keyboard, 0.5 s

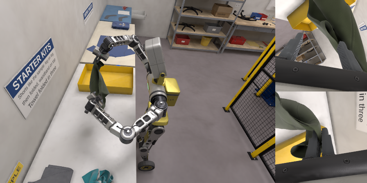R -255 669 993, -52 85 -1, -85 -52 -1, 5. L -211 850 807, 0 50 87, -68 -64 37, 70. Base. Camera 2010, 7 68 73, 99 -11 0

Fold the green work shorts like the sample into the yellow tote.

L> a9 f2 w10 q3 l16 x4
